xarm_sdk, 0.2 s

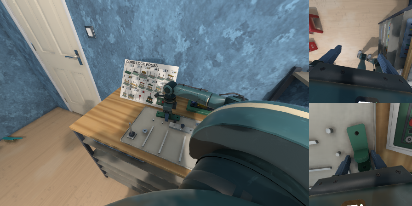R 424 -472 840, 0 0 -100, 51 -86 0, 61. L 365 301 1076, 17 3 -98, 17 -99 0, 110. Base. Head -42 38. Camera 93 -57 1357, 58 -53 -62, -67 -74 0
right.set_servo_cartesian([424.3, -472.1, 839.6, -179.7, 0.1, 30.6])
right.set_gripper_position(468)
left.set_servo_cartesian([364.7, 300.8, 1076.3, -180.0, -9.9, 9.7])
left.set_gripper_position(846)
base.move(0.0, 0.0, 0.0)
head.move(-42.0, 38.1)

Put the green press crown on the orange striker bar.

right.set_servo_cartesian([425.1, -473.1, 839.7, -180.0, 0.0, 30.6])
right.set_gripper_position(362)
left.set_servo_cartesian([364.8, 300.6, 1076.4, -179.9, -9.9, 9.7])
base.move(0.0, -0.1, 0.0)
head.move(-41.9, 38.1)
